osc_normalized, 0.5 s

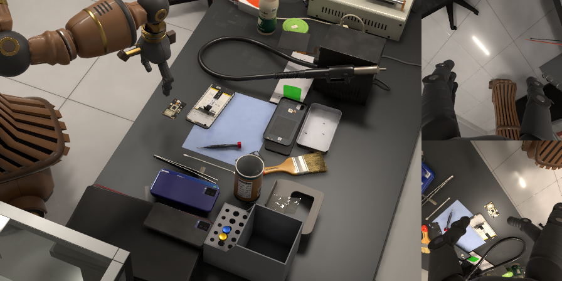R 420 -499 149, -1 1 -100, -21 98 1, 67, tips 0 -51 145, 23 103 129, 0 34 136, -23 103 129. L 699 236 193, 0 0 -100, 0 -100 0, 126, tips 0 76 145, 23 -74 147, 0 -74 147, -23 -74 147. Camera 52 -1708 1438, 25 58 -77, 93 -37 2

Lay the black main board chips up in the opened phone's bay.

[0.093, -0.017, -0.194, 0.000, -0.006, 0.227, 0.20, 0.000, 0.057, -0.073, 0.000, 0.000, 0.000, 0.000, -0.016, -0.018, 0.000, 0.000, 0.000, 0.000, 0.000, 0.000, 0.000, 0.000, 0.000, -1.00, 0.000, 0.000, 0.000, 0.000, 0.000, 0.000, 0.000, 0.000, 0.000, 0.000, 0.000, 0.000]
